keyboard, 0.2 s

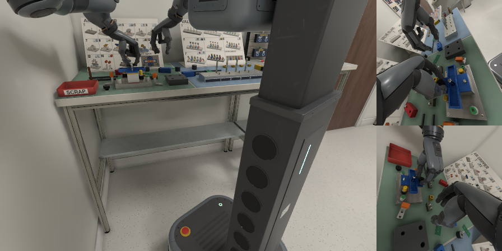R -117 116 914, 0 100 0, -92 0 39, 36, tips 17 20 124, 26 73 125, 6 73 125, -13 40 66. L -250 162 865, 0 100 0, -78 0 -63, 6, tips 20 -32 123, 25 -64 124, 6 -44 70, -13 -40 62. Base. Camera 1104, 0 48 88, 100 -1 0

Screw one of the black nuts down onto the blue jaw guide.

L> d1 w1 e24 x6 thumb -2 1 0 middle 0 0 -3 ring 0 0 -2 B 0 0 0.1
